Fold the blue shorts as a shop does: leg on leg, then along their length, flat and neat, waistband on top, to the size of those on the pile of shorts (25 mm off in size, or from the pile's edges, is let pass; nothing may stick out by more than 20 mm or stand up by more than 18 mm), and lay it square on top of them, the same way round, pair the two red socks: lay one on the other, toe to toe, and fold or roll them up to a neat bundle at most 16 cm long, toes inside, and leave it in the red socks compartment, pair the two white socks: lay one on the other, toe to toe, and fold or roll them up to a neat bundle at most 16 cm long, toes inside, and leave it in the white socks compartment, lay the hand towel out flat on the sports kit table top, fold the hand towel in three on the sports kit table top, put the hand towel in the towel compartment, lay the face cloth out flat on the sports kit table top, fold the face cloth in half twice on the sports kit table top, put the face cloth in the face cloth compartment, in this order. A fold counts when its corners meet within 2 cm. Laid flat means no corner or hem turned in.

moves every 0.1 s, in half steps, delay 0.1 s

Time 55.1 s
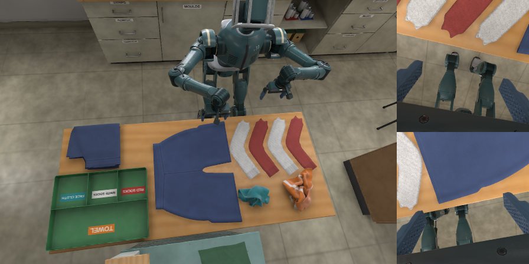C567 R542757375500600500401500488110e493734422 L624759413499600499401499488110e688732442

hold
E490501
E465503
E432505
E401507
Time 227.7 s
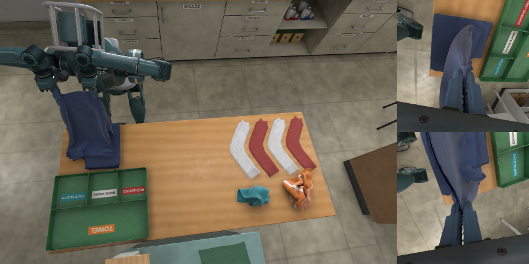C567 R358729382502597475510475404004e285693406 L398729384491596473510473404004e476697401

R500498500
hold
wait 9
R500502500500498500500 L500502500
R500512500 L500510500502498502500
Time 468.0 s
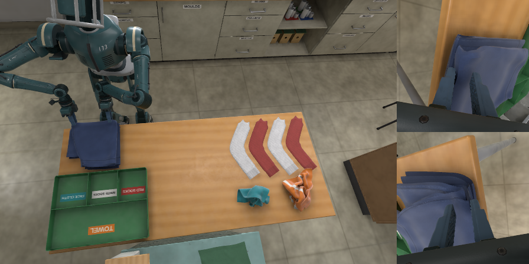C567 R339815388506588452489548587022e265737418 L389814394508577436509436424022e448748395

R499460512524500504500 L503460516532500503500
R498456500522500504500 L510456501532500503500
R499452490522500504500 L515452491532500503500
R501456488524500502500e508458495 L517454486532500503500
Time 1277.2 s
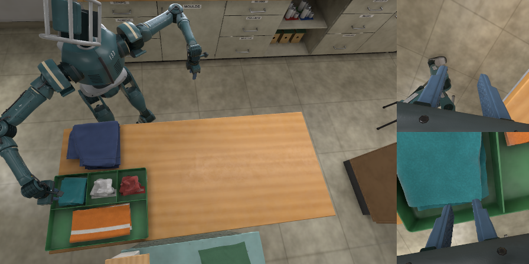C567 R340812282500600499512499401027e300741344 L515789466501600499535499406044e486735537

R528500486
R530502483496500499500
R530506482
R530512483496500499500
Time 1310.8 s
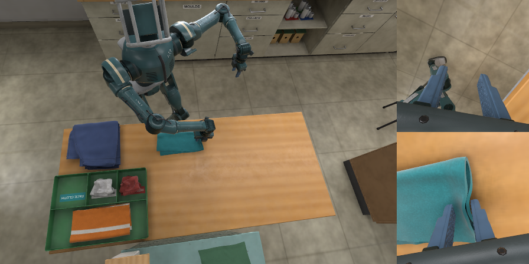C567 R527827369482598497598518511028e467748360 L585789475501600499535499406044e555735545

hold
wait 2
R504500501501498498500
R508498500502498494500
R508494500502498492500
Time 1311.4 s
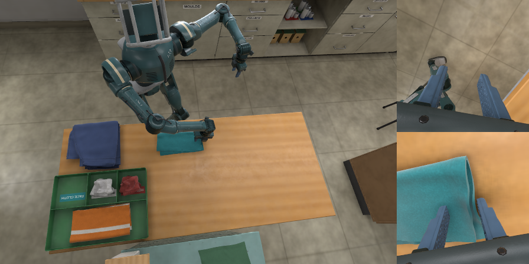C567 R528827369483598497598518512040e467748361 L585789475501600499535499406044e555735545

R504488499500500494500
R502482501499500496500
R500478500501500496500
R501480498501500496500
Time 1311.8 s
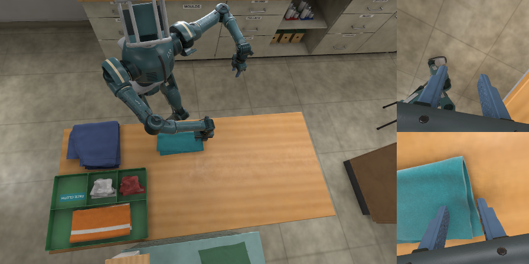C567 R529825370487599498598513512040e466746359 L585789475501600499535499406044e555735545

R501484496501500496500
R500488492
R500490487501500498500
R503492484
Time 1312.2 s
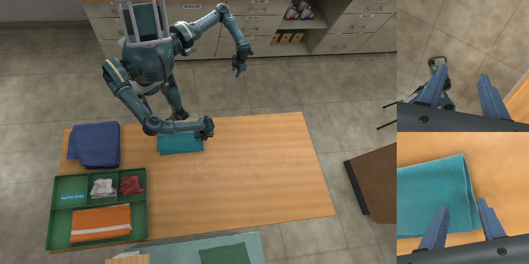C567 R529821369490599499599510512040e464744357 L585789475501600499535499406044e555735545

R503492482501500498500
R504494480501500498500
R503496476
R501496475501500498500
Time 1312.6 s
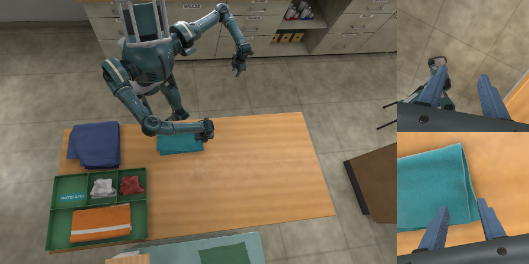C567 R529820365491600499599509512040e463744356 L585789475501600499535499406044e555735545

R500496477
R502500480499500498500
R503504482
R501508484
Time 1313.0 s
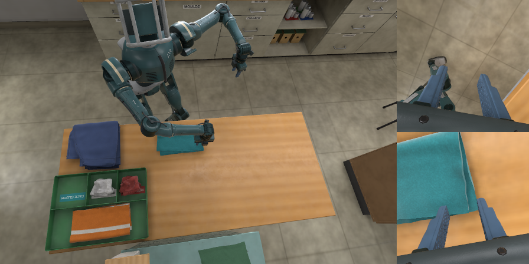C567 R530819360492600499599508512040e462743355 L585789475501600499535499406044e555735545

R500510485
R499510489
R500508494
R501504496
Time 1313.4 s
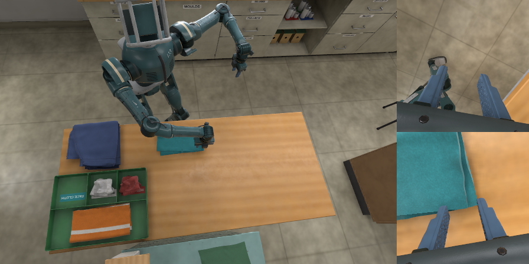C567 R530821357493600499599507512040e462744355 L585789475501600499535499406044e555735545

hold
hold
hold
R498502501500500500482
R496506501
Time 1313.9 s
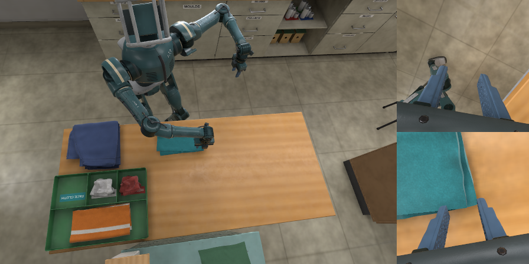C567 R530821357493600498599508512040e462745355 L585789475501600499535499406044e555735545

R494512498501500502500
R496516499
R498516499499502502500
R498516499
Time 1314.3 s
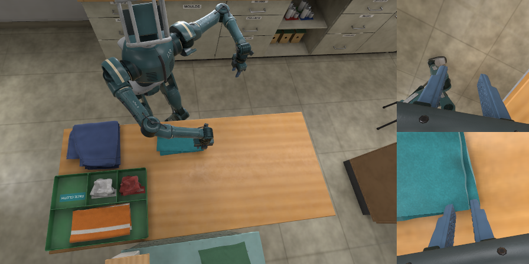C567 R529823357492600499599509512022e462746356 L585789475501600499535499406044e555735545

R498518499
R498518499
R498514499
R500508500
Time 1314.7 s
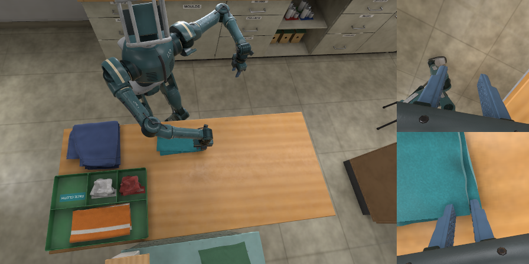C567 R529827356491600499599509512022e463748356 L585789475501600499535499406044e555735545

R500504500
hold
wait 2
R500502500
R500504500
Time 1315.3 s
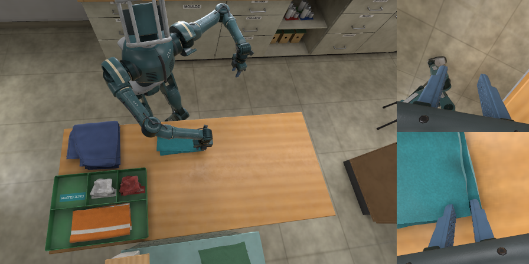C567 R529828356491600499599509512022e463749356 L585789475501600499535499406044e555735545

R500506500
R498506499
hold
hold
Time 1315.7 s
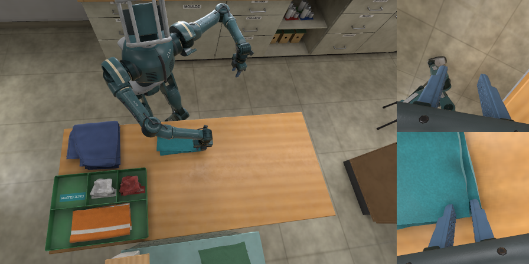C567 R529829356491600499599509512022e463749357 L585789475501600499535499406044e555735545

R500504500
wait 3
R498502499500500500490
R498502499500498500490
R498502499501498498490
R498502501501500498493
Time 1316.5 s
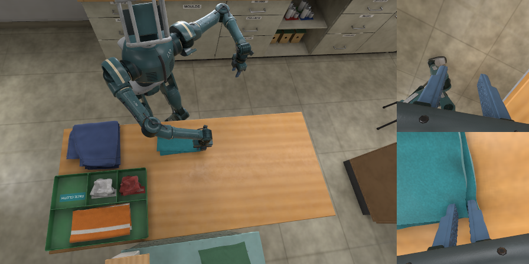C567 R528829356491600499599509512013e463749356 L585789475501600499535499406044e555735545

R498502501500500500494
R498504499500500500500
hold
hold
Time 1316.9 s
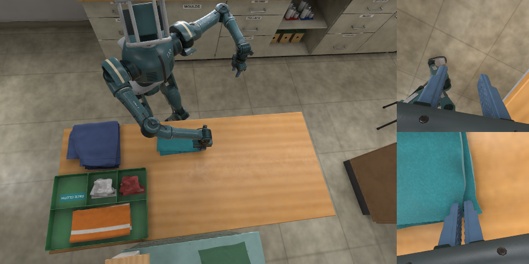C567 R528829356492600499599508512006e462749356 L585789475501600499535499406044e555735545

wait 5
R498500499
R498494501
R498488499499500502490
R500482500499500504500
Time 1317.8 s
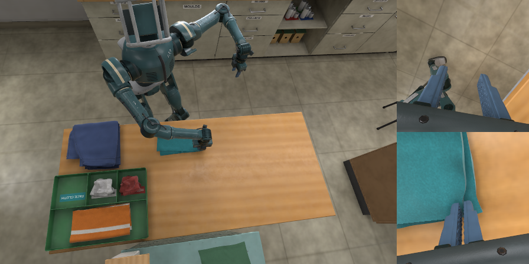C567 R528828356492600499599508512005e462748355 L585789475501600499535499406044e555735545

R500480500
R500480500501500502500
R500484500501500502500
R502488501499500502500
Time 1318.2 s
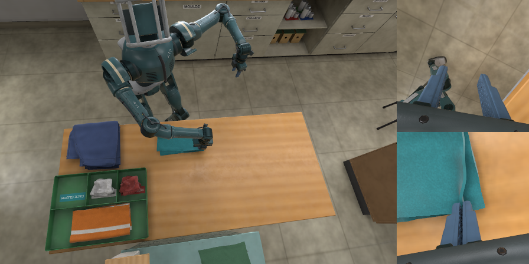C567 R528824356490600499599510512003e462746355 L585789475501600499535499406044e555735545

hold
R500498500
hold
hold
R502498499499500502500
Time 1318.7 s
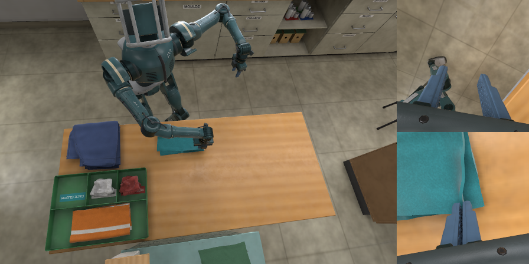C567 R528823357490599498599510512003e462745355 L585789475501600499535499406044e555735545

R504498499
R506496500499500502500
R507494498499500504500
R509494498
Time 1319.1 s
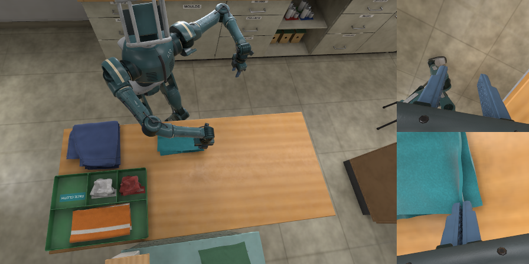C567 R529822356488599498599512512003e463745356 L585789475501600499535499406044e555735545

R508496500499500504500
R506496500
R504498499
R502498499
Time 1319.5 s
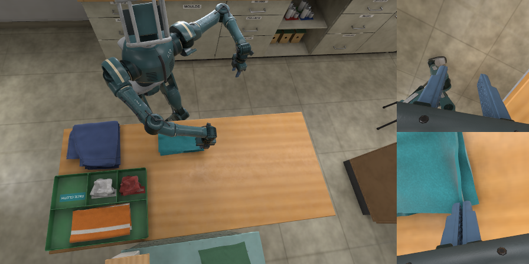C567 R531821356486599497598514512003e466745359 L585789475501600499535499406044e555735545

hold
hold
R501506498501500502500
R501512498501500504500
R502516501501500504500
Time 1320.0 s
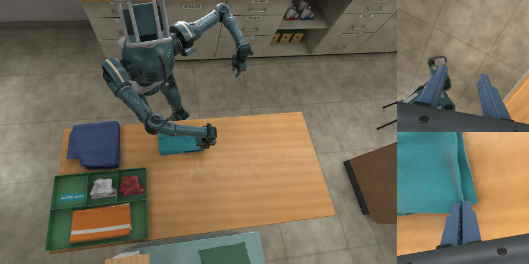C567 R531821356486599498598514512003e467745359 L585789475501600499535499406044e555735545

R502518501498500506500
R502520499498502506500
R502522501498502506500
R500516500498500506500
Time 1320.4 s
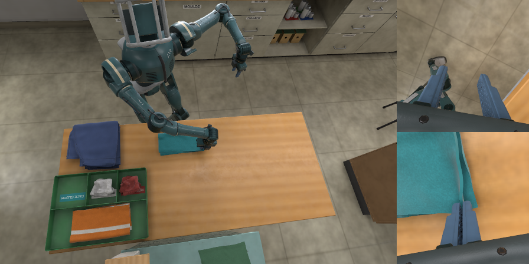C567 R531825356482598498598518512003e470748363 L585789475501600499535499406044e555735545

R499512502
R500506500499500502500
hold
R500504500
